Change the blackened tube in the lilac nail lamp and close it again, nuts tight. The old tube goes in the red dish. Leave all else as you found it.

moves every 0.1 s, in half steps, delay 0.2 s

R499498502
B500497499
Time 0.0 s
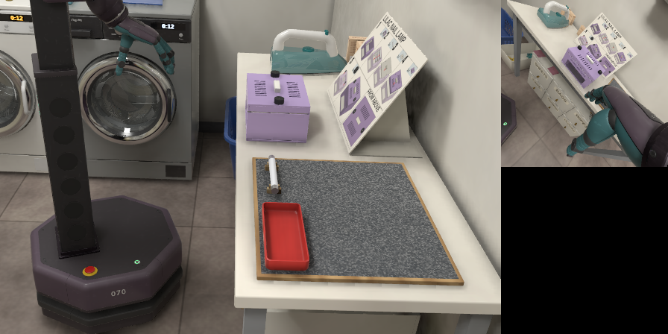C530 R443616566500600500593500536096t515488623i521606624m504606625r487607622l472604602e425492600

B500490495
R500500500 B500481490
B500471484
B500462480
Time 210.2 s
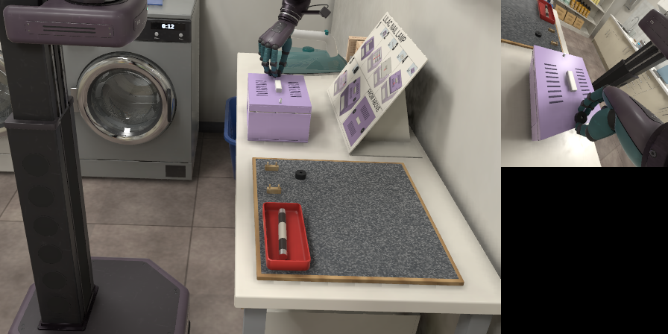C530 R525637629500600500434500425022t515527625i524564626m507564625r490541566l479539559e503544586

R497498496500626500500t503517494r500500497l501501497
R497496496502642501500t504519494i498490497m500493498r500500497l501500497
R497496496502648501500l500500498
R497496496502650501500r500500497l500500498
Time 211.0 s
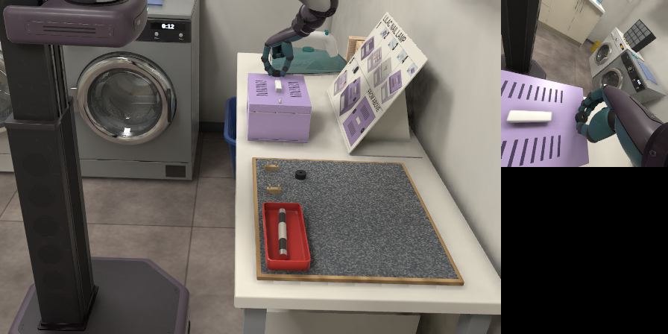C530 R526637629501600499416501554018t513530624i523563625m506562624r490540559l479539553e505544558

R495496497504652500500
R494498499503652499500
R493498501503652499500t505519494r499501499l500501499
R493498501503652499500
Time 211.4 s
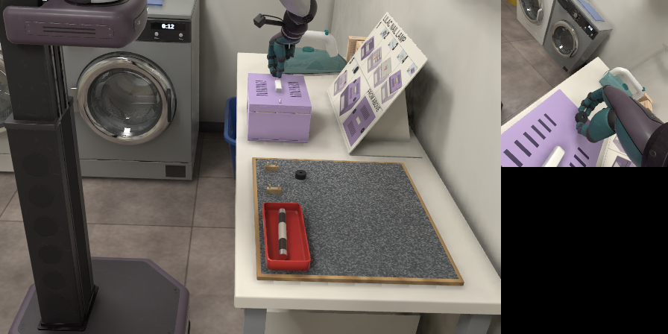C530 R525637629500600499484501599018t513530624i523563625m506562624r490541557l479540552e501533542

R494498499503650499500e452374710
R497496496500642496500
R498496495497632496500t508520494i499492498m500493497r500501500e431438710
R497496496497624496500
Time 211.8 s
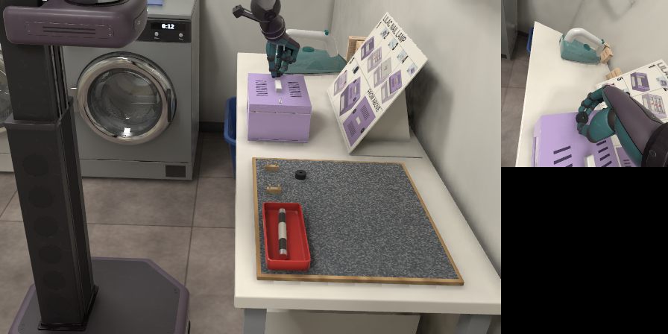C530 R525637630498600501563501577017t511530623i523562624m506563624r490542556l478541551e496510562

R497496496497616496500e425482666
R496496498497610496500e432496636
R497496501497610496500e470514577
R497498501498618499500e502530535
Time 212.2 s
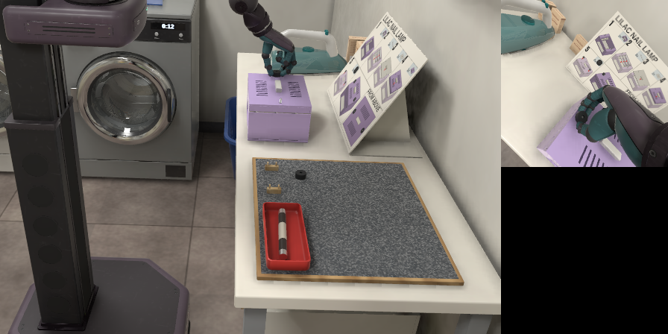C530 R525637629499600501598500519017t514530624i524563625m506563624r490543556l478541551e486502592

R496498498497628501500
R496498498498638504500
R495498497498644504500
R493498496499648502500
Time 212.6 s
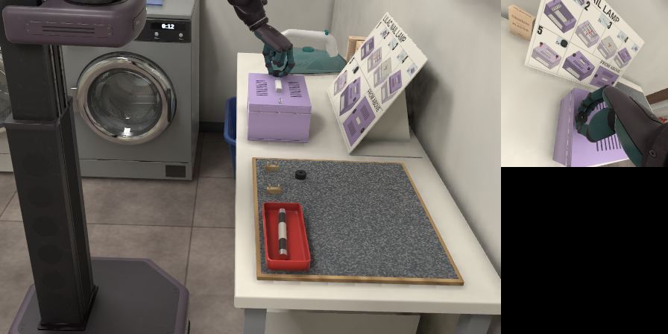C530 R526637629501600501589499454017t514530624i524563625m506562623r490543556l478541551e484506602

R493498496499650502500
R495498497499650502500
R495498497501650503500
R495498497501650503500
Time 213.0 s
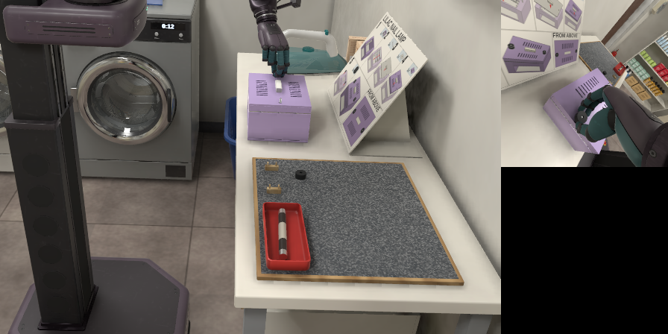C530 R526637630502600500527500404017t515530624i524563625m506561623r490543556l478541551e488516605

R495498497501650503500e554588441
R495498497501650503500e562592409
R496498495501644503500e560586383
R497498494501626503500e549574386
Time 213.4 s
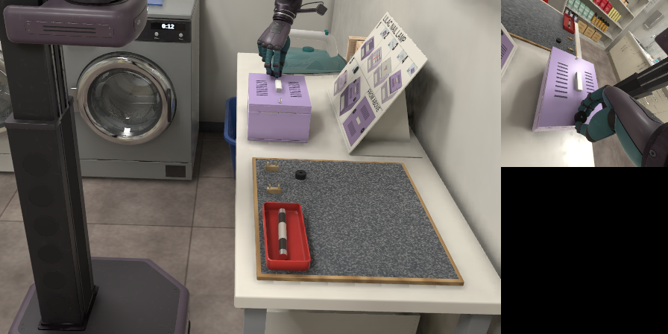C530 R526637630502600500446501416017t516530624i524563625m506561623r490543556l478541551e495529601

R497498494501598503500
R497498494501560503500e519534442
R495498493499530502500
R494498494
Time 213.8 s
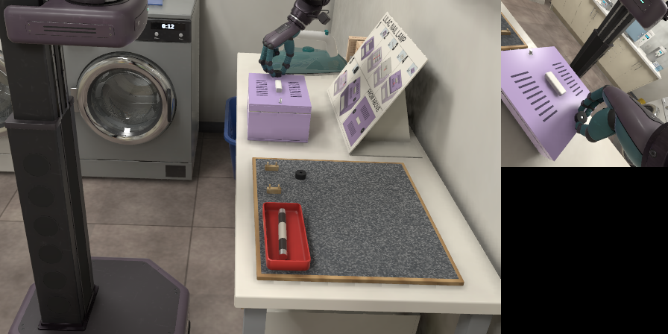C530 R526637630501600500406501467017t515529624i524562625m506561623r490543556l478541551e503540584

Rt503520494m500495499
hold
Rt503517495i499492498m500496499
Rt501508498i500497499m500498499
R494498494500498500500t501500500i500501500m500501499
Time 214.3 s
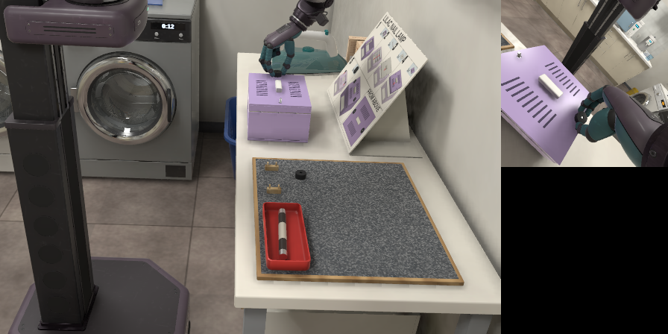C530 R526637630500600500403500475018t515529624i523562625m506561624r490543556l478541551e504542580

R496494495500484500500t500498500i500503500m500503500
R496488495500466500500t501497500i500506500m500505500
R497486496500436500500t501493499i500511500m500511501r500499502l500500502
R496486498500408500500t501493499m500509501r500498506l500499503
R498488499500382500500m500507501r500499505l501498506
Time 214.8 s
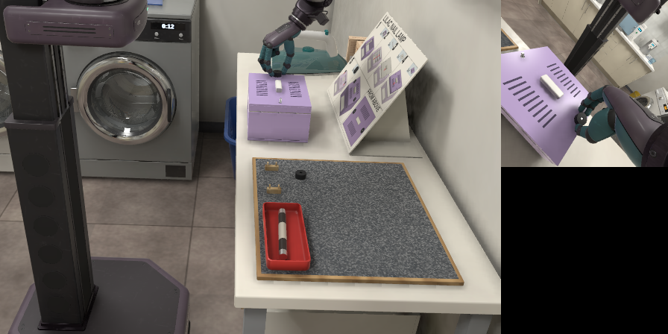C530 R525637629500600500405500468025t514525625i524565625m506564624r490543556l478541551e504542581

R498492499500364500500t500499500r500499503l500499503
R498496499498354499500r500500502
R498498499498348499500r500500502l500500502
R498498499498346499500r500500503
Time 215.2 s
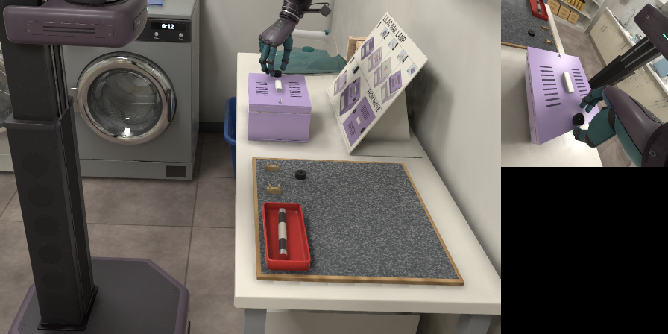C530 R525635629500600501439501421040t515518624i524574625m506573625r490541561l478540556e501538588

R498496499498346499500
R498496499498346499500r500500502l501500502
R496496498498348499500
R496498498498348499500r500499501
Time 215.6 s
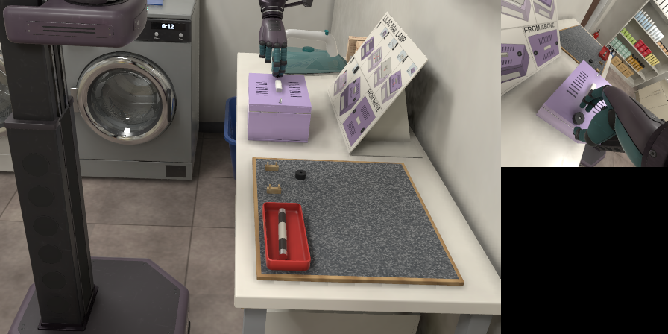C530 R526635629500600500520500402039t515519624i524574625m506573625r490541564l478540558e499527590

R494498499500348500500
R494498499500346500500
R492498498500346500500
R492498498500346500500e498464402
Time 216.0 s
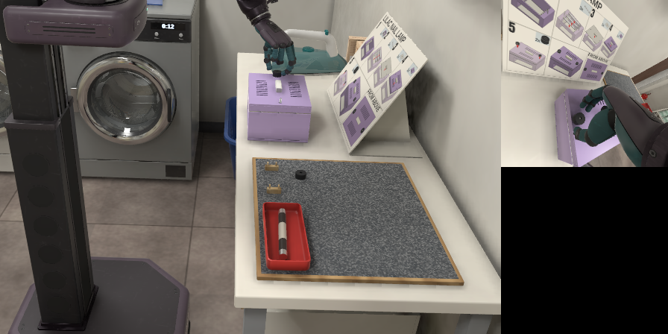C530 R526635629501600500587499451039t515519624i524574625m506573625r490540566l479540559e496516584

R491500495499346502500e505484389
R492500494501346503500
R494500494502346501500
R495500493502348501500
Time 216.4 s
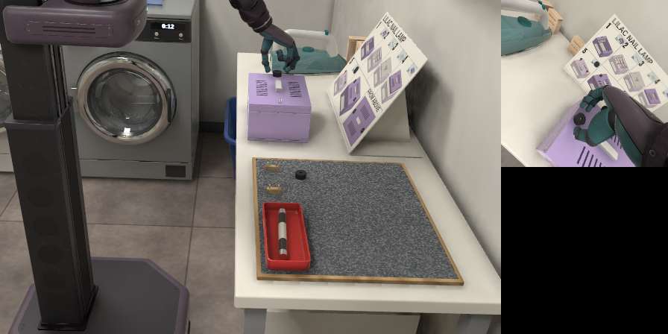C530 R526635630501600499594500535039t515519624i524574625m506573625r490540566l479540559e495509570

R498498492502348501500
R499498488500348500500e524574442
R501498489500348500500e527578478
R503498490502348501500e531582519
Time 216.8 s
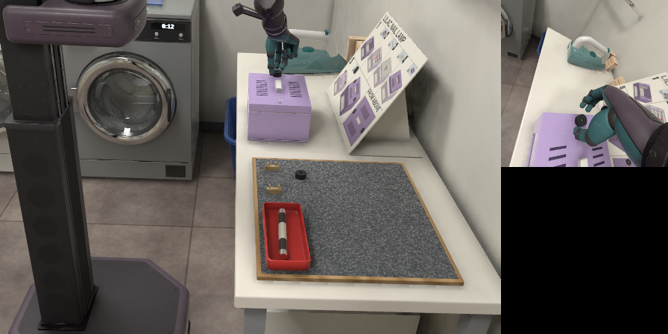C530 R525635631500600500534500594039t515519624i524574625m506573625r490540566l479540559e497513554

R502498492501348503500
R501498494501348503500
R500498496499348502500
R501498498499348502500
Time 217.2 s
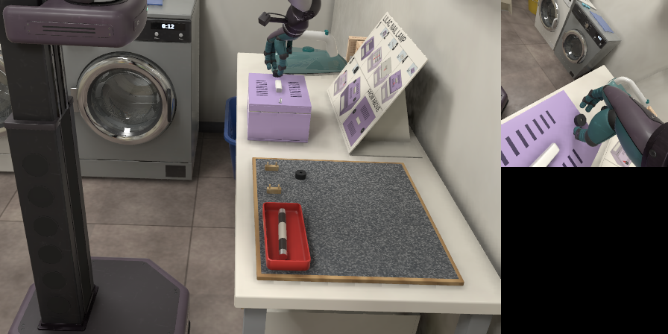C530 R525635630501600500450501587039t515519624i524574625m506573625r490540566l479540559e502525554

R500498500496348503500
R500498500496348503500
R498498499496348503500
R498500499497358501500
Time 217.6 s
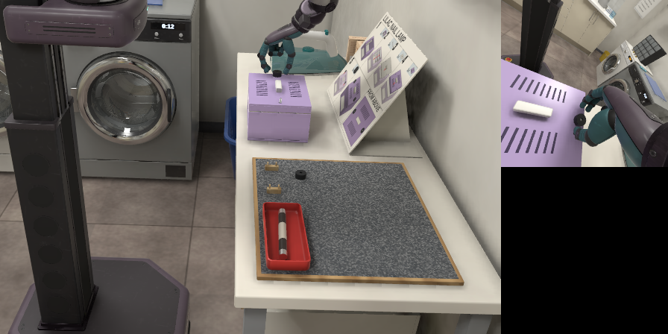C530 R525635629501600501402501519039t515519624i524574625m506573625r490540566l479540559e504536571

R497504501497372501500e481504574
R497508501497398501500e495524531
R497510501497426501500e509558487
R500508500500456500500e513562466
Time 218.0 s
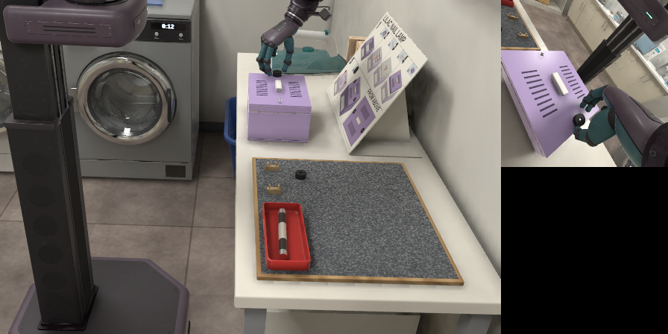C530 R525636629500600501419501441039t515519624i524574625m506573625r490540566l479540559e502538587

R501504498501478498500e510544476
hold
R498498499
hold
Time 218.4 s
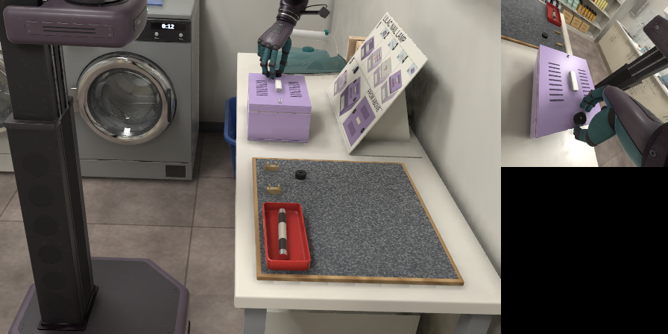C530 R525637629499600500443500418039t515519624i524574625m506573625r490540566l479540559e503545584

hold
R501496498e501510498
R504496500e501516498
Re501516498
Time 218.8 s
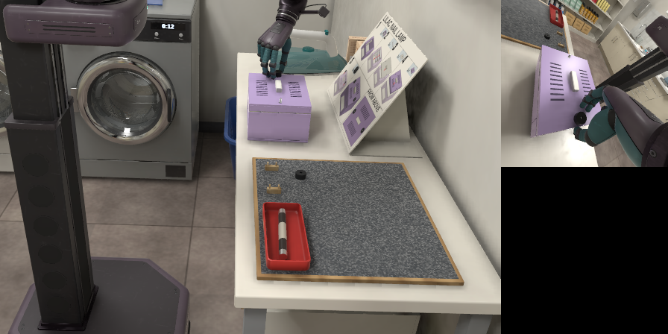C530 R525637629500600500444500417039t515519624i524574625m506573625r490540566l479540559e503546584

hold
hold
R499498497
hold
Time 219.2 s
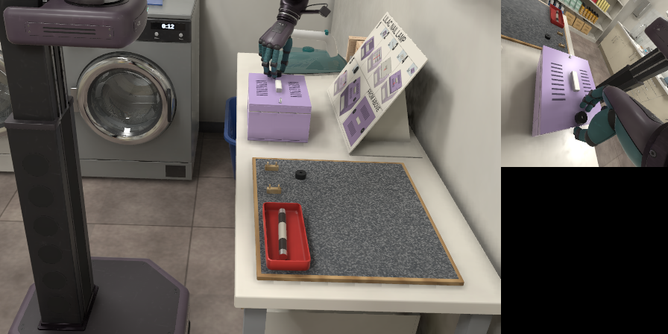C530 R526637630500600500444500417039t515519624i524574625m506573625r490540566l479540559e504548583

hold
Rt500511500i500489500m501489500
R496498498500504500500
R496498498500514500500t500511500i500489500m500489500
R498498499500528500500t500501500i500499500m499500500
R498498499500550500500t500506498i499499499m499498499r500501498l500500499
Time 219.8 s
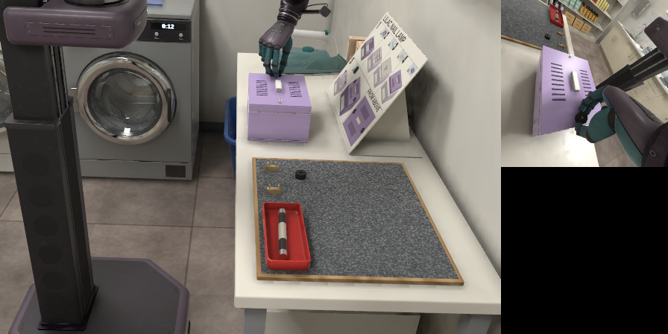C530 R526637630500600500443500418022t515528624i524564625m507565625r490540566l479540559e504548583

R499500497500576500500t501512496i499496498m500496497r500500497l500500497
R499500497500604500500t502513496i499494498m500494497r500500497e507524449
R497500496500628500500t502513497i499493498m500493498r500500497
R497498496502642501500r500500497l501501498
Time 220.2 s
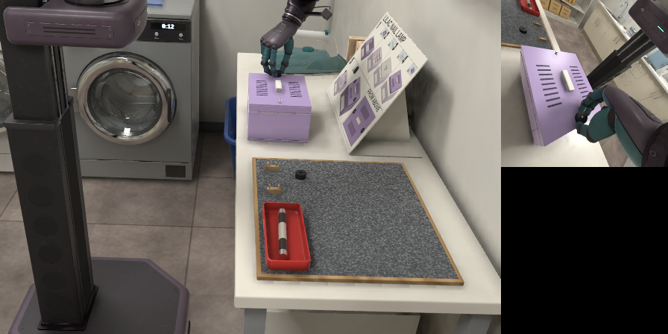C530 R526637630500600500421500439019t514530623i524564625m506564624r490540564l479540557e504550582

R497498496502648501500l501501498e509510376
R499498497502650501500m500495498r500500497l501501498
R498498499502652501500t503513496l500500498
R498498499502652501500
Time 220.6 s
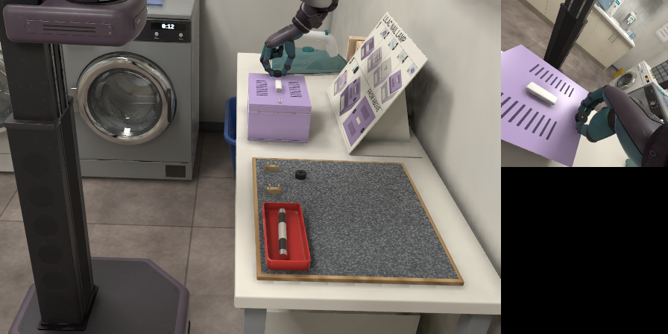C530 R526637630501600499401501512018t514530624i524563625m506563625r490540560l479540555e506552567

R498498499502652501500r500501498l500500498e474458366
R498498499503652499500
R496498498503650499500
R496498500503646499500r500501499l500501499
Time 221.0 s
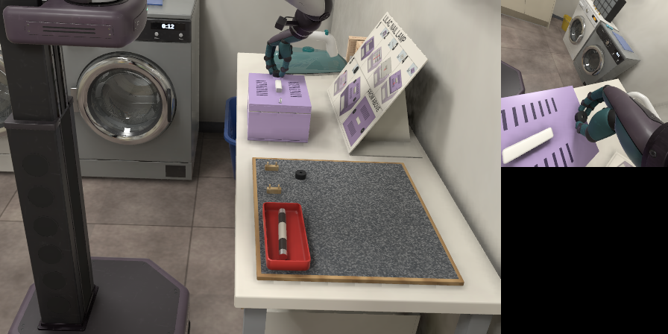C530 R526637630500600498444502583018t516530624i524563625m506563624r490541558l479541552e504548545

R493500501504642500500
R493500501504636500500
R496498500504632497500i499495499r499501499e448334742
R499498497502628496500
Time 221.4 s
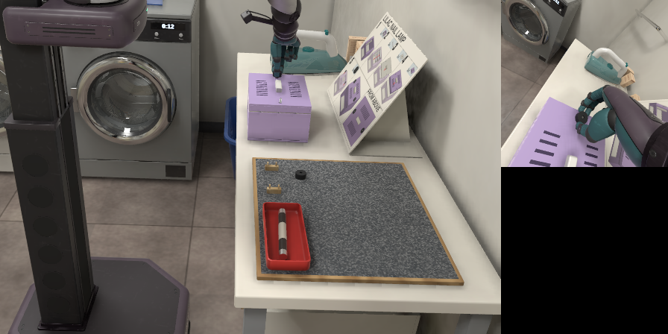C530 R526638630499600498522502598018t514529624i523562624m506562624r490542557l478542551e500527542

R502496496498624495500t508514496r499501499
R503496495498618495500
R502496496497606496500
R501498498497590496500
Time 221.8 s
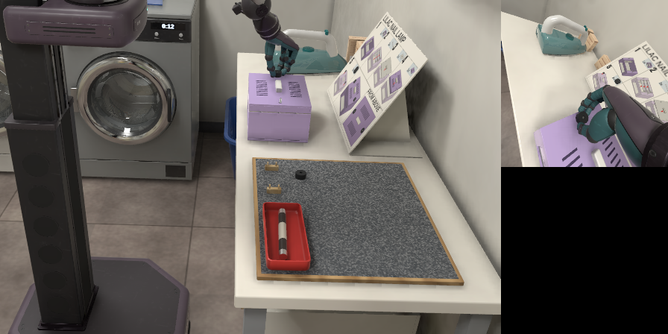C530 R526637630498600501580501560018t513530623i524563625m506563624r490542556l478542551e491504580

R498498499496578498500
R498500499496572498500e385522652
R496500498498564499500t501513497i499493498m500496499e363540658
R499498502501554498500e373550636
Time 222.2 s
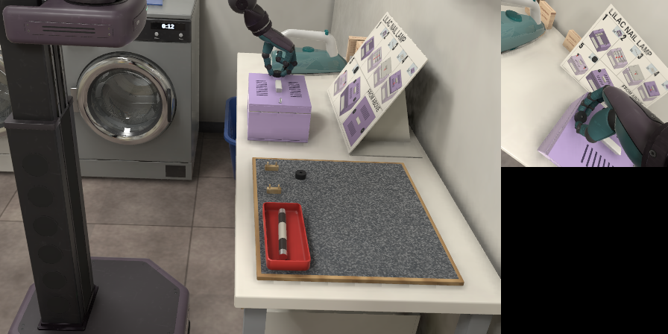C530 R526637629500600500599500512018t517530623i524564625m506562624r489543556l478542551e477502608

R500496504501544498500e425532578
R501498503501540498500
R500500500500538500500e526496480
R498500499499536502500t502515496
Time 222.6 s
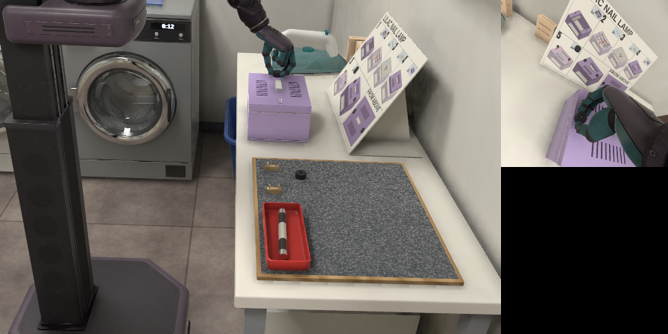C530 R526637629500600501598500481018t516529624i524563625m506562625r489543556l478542551e459507628

R497498501499536502500
R497498501499536502500
R500498500500552500500
R500500500500586500500
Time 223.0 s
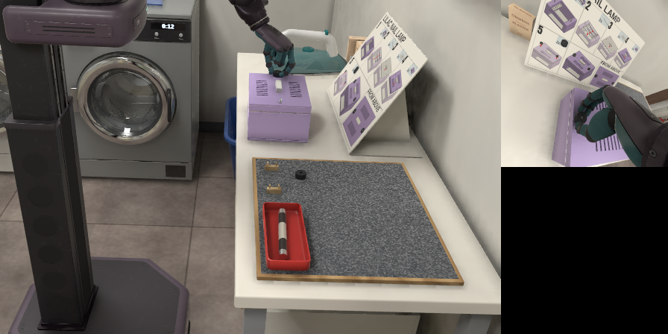C530 R526637629501600500592500461018t516529624i524562625m506562624r489543556l478542551e463506625

R498500499500618500500
R498500499501638503500
R496500500501646503500e587574460
R496500500501650503500e610588429
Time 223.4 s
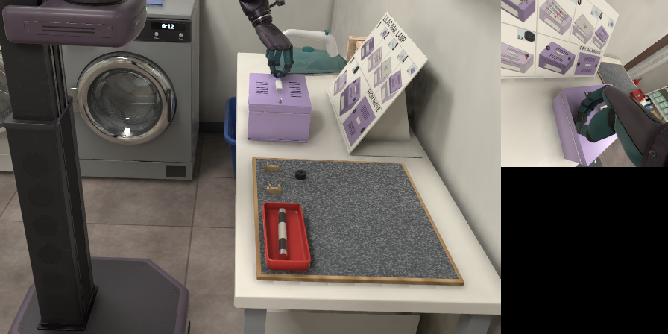C530 R526637630502600500563499422018t515529624i524562625m506562624r489543556l478542551e470509622

R496500500501650503500e622600402
R498500499503652504500e621612383
R499498497503652504500e604612377
R499498497502652501500e586606373
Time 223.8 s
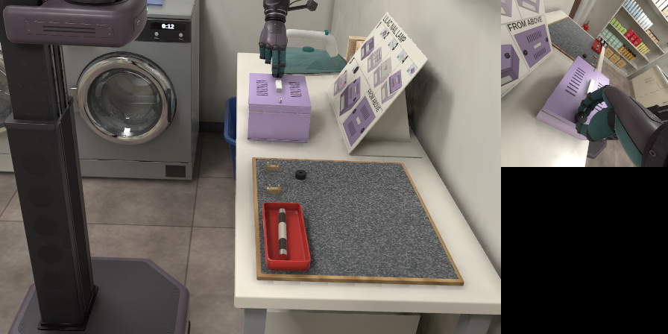C530 R526637630501600499484500401018t514530624i524563625m506563625r489543556l478542551e485521612

R497498496502642501500e567590375
R497498496502624501500t506514496e551574387
R501498494502594501500e534554402
R501498494502558501500t510514496m499498499
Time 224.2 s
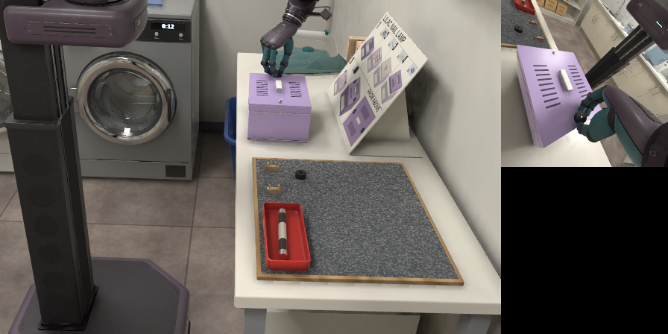C530 R526637630501600499417500444017t511530624i524563625m506561624r489543556l478542551e500537593

hold
Rt512514496
Rt513515496i498493498m500499500
R499498493500502500500
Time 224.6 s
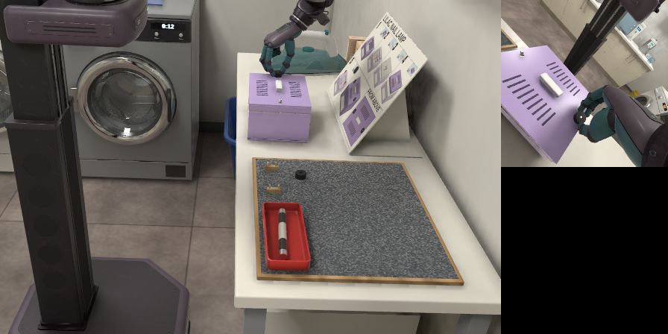C530 R526637630500600500404500473016t510530623i524563625m505560624r489543556l478542551e504543581

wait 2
Rt510512497i499495498
R499498493500498500500t504505499i500498499m500499500
R499496493501490498500t500499500i500501500m500501500
R499496493501478498500t500497500i500503500m500503500
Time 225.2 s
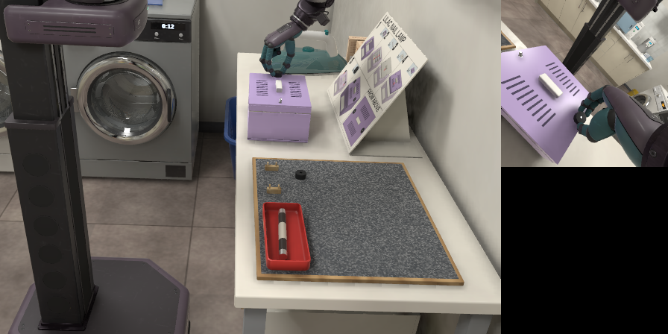C530 R526637630500600500403500474017t511529624i523563625m506561624r489543556l478542551e504543581

R500494496501464498500t501496500i500505500m500506500
R501496498500452500500t503491500i500510500m500513500r500498503l500500502
R500498500500446500500t505491500m500510501r500498506l500499504
R500500500500444500500t504495501m501507501r501498506l501498506
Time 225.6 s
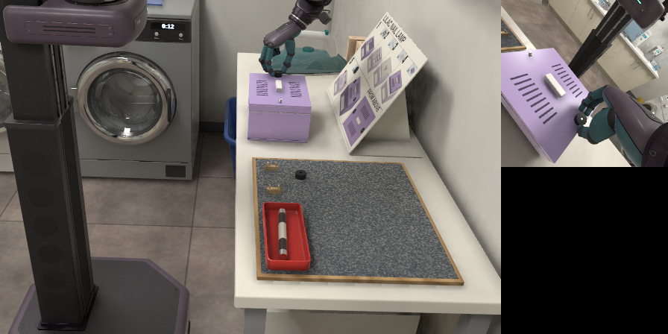C530 R526637629500600500408500461026t511525624i524567625m506565624r489543556l478542551e504543582

R498500499500450500500t502500500r500500503
R497500496500458500500r500500502l500500503
R497500496r500500502l500500502
R497500496501486498500r500500502
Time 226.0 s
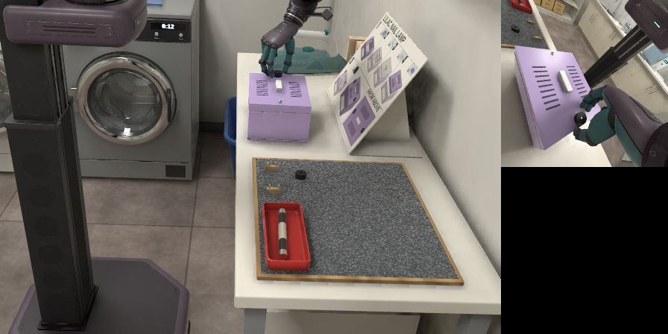C530 R526637630500600500423500436040t515519624i524574625m506574625r490540562l479540557e502542587

Rr500500502
Rr500500502l500499501
R498498499500500500500
hold
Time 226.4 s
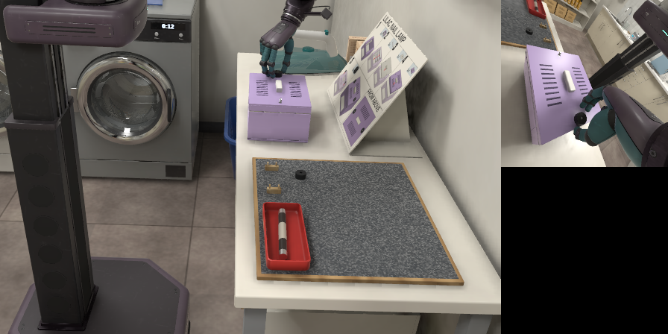C530 R526637629500600500429500429039t515519624i524574625m506574625r490540565l478540559e502541588

R498498499l501500500
hold
Rt500511500i500490500m500488500
hold
R500498500500506500500t500511500i500489500m500489499
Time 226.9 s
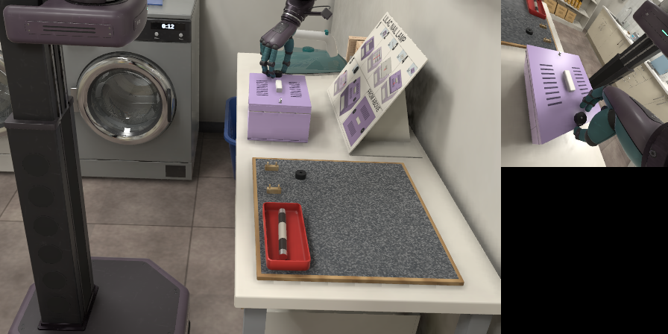C530 R526637630500600500429500429039t515519624i524574625m506574625r490540566l479539559e502541588

R500498500500516500500t500498500i500496500m500495500
R498500499500530500500t501500500m500499500
R499500497500542500500t501510497i499497499m499494498r500500499l500500499
R501500498500552500500t502522493i498492497m499490495r500500497l500500498
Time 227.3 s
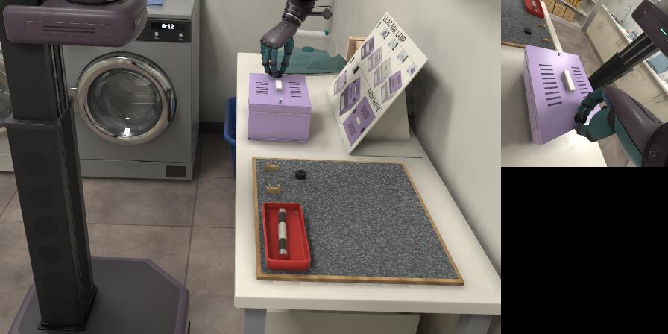C530 R526637630500600500427500432021t515527625i524564625m507563626r490540566l479539559e502542588

R499498497500556500500t503528490i498488496m499486494l501500497
R498498499500554500500i498488496m499486494r500500497
R498496499501548498500i498488496m499485493r500500497l501501497
R497496501501534498500t508526491
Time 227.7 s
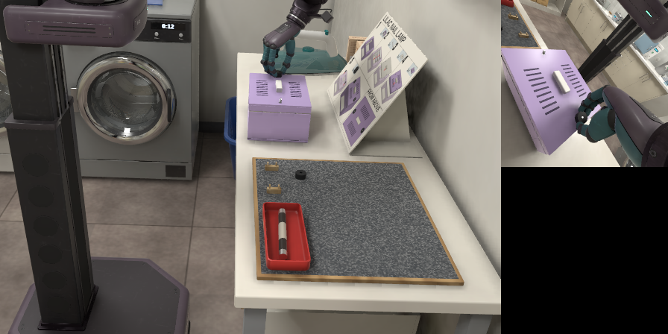C530 R527637630500600499412499453017t513530623i523562625m506562625r490540563l479539557e503544585

R497496501503520499500r500500497l500500498
Rr500501497l500500498
hold
R497498501500502500500
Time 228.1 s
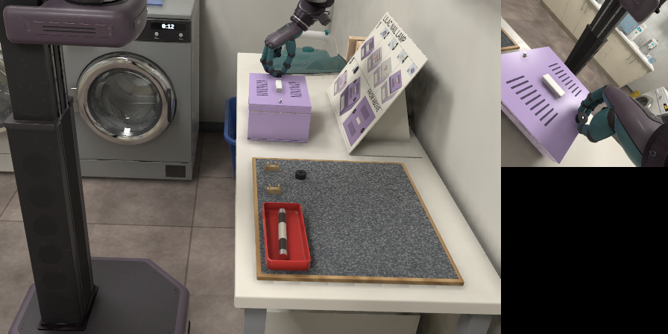C530 R527637629500600499404500473017t511530624i524561625m505563625r490540560l479540554e504544580

Rt510526490r500501498l500501498
hold
Rt508520493i498491497m500488495l500500499
Rt502507498i499497499m500496498r500500501l500499501
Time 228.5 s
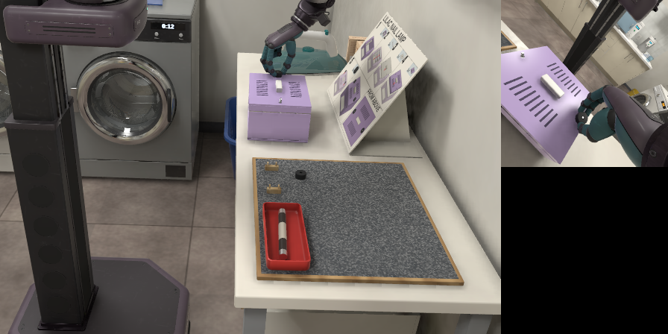C530 R527637629500600500403500474017t511530624i524561625m505563625r490541558l479540552e504544580

Rt499499500i500501500m500501500
Rt499497500i500503500m500503500r500499501
Rt500495500i500505500m500505500
Rt502489500i500512500m500511499r500499504l501500503
Rt503492501i500512500m501509500l501499503
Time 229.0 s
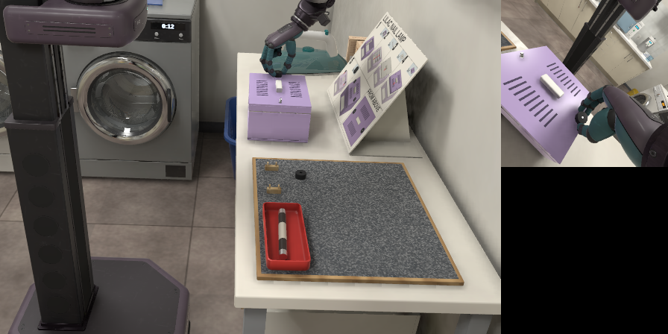C530 R527637630500600500403500475021t511528624i524564625m505565626r491541558l478540552e504544580

Rt503495500i500506500m501505500l501499503
Rt502499500r500500502l500499503
Rr500500502l500500502
Rl500500502
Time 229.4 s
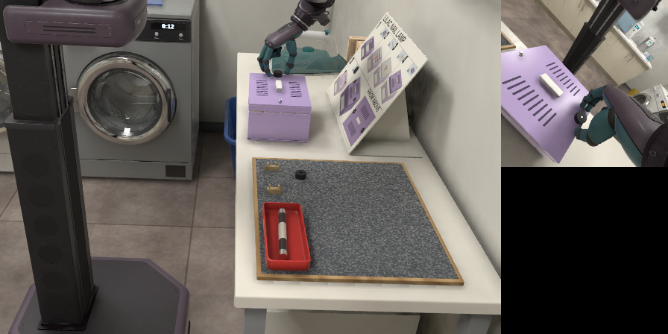C530 R526637630500600500403500474041t513519624i524576625m506574625r491540562l479539555e504544580

Rr500500502
Rl500500502
Rr499500502
Rt501501500
hold
Rr500500501
R499490497
R499480497
R498460490500494500500
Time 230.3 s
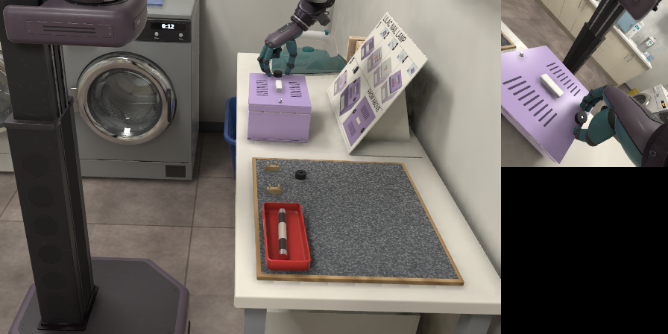C530 R526637630500600500403500474040t515520624i524575625m506574625r490540566l479539560e504544580

R500438479500486500500
R502436449500462500500
R507454411500432500500
R511478372500402500500e493434453
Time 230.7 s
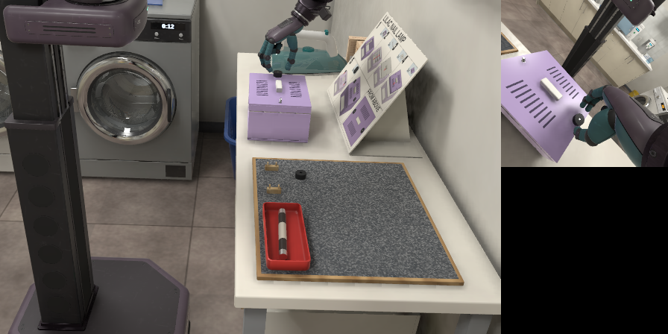C530 R527632629500600500404500472040t515520624i524575625m506574625r490540566l479539560e504540579

R516492347500380500500
R517498332499370502500
R519496324497364501500
R517496323497362501500
